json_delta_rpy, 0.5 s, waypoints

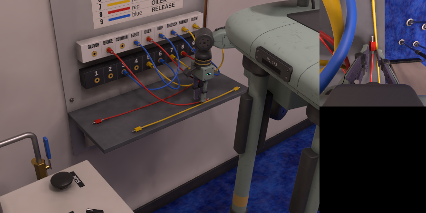R 619 23 833, 1 0 -100, -99 -16 -1, 19. Base. Camera -605 657 1637, 80 -30 -53, -35 -94 -1

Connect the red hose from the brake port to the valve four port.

{"arm": {"position": {"x": 17.4, "y": 2.7, "z": -6.7}, "rotation": {"roll": 0.3, "pitch": 0.4, "yaw": 0.1}}, "base": {"forward": 0.1, "left": 0.0, "turn_left": 0.0}}
